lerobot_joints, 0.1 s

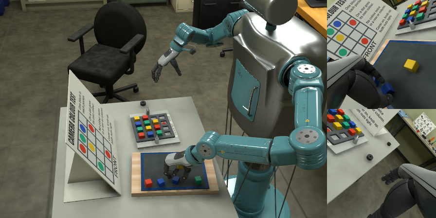R joints -3 51 11 144 44 -93 35, 353 -323 78, -11 0 -99, 99 0 -11, 96, tips 15 -12 123, 21 106 124, 4 106 125. L joints 90 64 -100 106 75 -38 11, 510 261 49, 0 0 -100, -81 59 0, 17, tips 15 -25 124, 15 -70 125, 6 -43 74. Torso joints 300. Base. Camera 837 1112 1024, -25 -76 -60, -95 30 2
{"right_j1.pos": -3.2, "right_j2.pos": 51.5, "right_j3.pos": 10.6, "right_j4.pos": 144.0, "right_j5.pos": 44.4, "right_j6.pos": -93.2, "right_j7.pos": 34.5, "right_grip.pos": 100, "right_thumb_x.pos": 15.0, "right_thumb_y.pos": -12.0, "right_thumb_z.pos": 123.1, "right_index_x.pos": 21.2, "right_index_y.pos": 105.7, "right_index_z.pos": 124.2, "right_middle_x.pos": 4.0, "right_middle_y.pos": 106.3, "right_middle_z.pos": 125.3, "left_j1.pos": 89.9, "left_j2.pos": 64.0, "left_j3.pos": -100.4, "left_j4.pos": 106.2, "left_j5.pos": 74.8, "left_j6.pos": -37.9, "left_j7.pos": 11.5, "left_grip.pos": 17, "left_thumb_x.pos": 14.8, "left_thumb_y.pos": -24.9, "left_thumb_z.pos": 123.9, "left_index_x.pos": 15.2, "left_index_y.pos": -69.8, "left_index_z.pos": 125.1, "left_middle_x.pos": 6.4, "left_middle_y.pos": -43.2, "left_middle_z.pos": 73.7, "t1.pos": 300.3, "forward.pos": 0.0, "left.pos": 0.0, "turn_left.pos": 0.0}

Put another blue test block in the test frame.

{"right_j1.pos": -3.2, "right_j2.pos": 51.5, "right_j3.pos": 10.6, "right_j4.pos": 144.0, "right_j5.pos": 44.4, "right_j6.pos": -93.2, "right_j7.pos": 34.5, "right_grip.pos": 100, "right_thumb_x.pos": 15.0, "right_thumb_y.pos": -12.0, "right_thumb_z.pos": 123.1, "right_index_x.pos": 21.2, "right_index_y.pos": 105.6, "right_index_z.pos": 124.3, "right_middle_x.pos": 4.0, "right_middle_y.pos": 106.3, "right_middle_z.pos": 125.3, "left_j1.pos": 89.9, "left_j2.pos": 64.1, "left_j3.pos": -100.4, "left_j4.pos": 106.3, "left_j5.pos": 74.7, "left_j6.pos": -37.9, "left_j7.pos": 11.6, "left_grip.pos": 14, "left_thumb_x.pos": 14.8, "left_thumb_y.pos": -27.4, "left_thumb_z.pos": 123.9, "left_index_x.pos": 15.2, "left_index_y.pos": -66.8, "left_index_z.pos": 125.1, "left_middle_x.pos": 6.3, "left_middle_y.pos": -43.3, "left_middle_z.pos": 73.9, "t1.pos": 300.4, "forward.pos": 0.0, "left.pos": 0.2, "turn_left.pos": 0.0}
